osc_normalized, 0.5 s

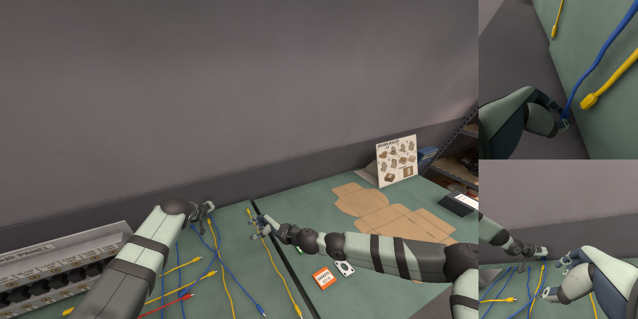R 480 0 1031, -15 83 -53, 98 18 0, 29, tips 12 11 105, 12 68 106, 5 37 62, -9 34 56. L 665 245 856, 34 41 -85, -77 64 0, 3, tips 13 -27 104, 13 -49 105, 5 -37 54, -9 -35 49. Base. Camera 144 9 1586, 81 9 -58, 11 -99 0

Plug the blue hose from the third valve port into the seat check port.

[0.000, 0.000, 0.000, 0.000, 0.000, 0.000, 0.29, 0.000, 0.000, 0.000, 0.000, 0.000, 0.000, 0.000, 0.000, 0.000, 0.000, 0.000, 0.000, -0.109, -0.039, 0.395, 0.002, -0.003, -0.110, 1.00, 0.000, 0.000, 0.000, 0.000, 0.000, 0.000, 0.000, 0.000, 0.000, 0.000, 0.000, 0.000, 0.000, 0.000, 0.000]
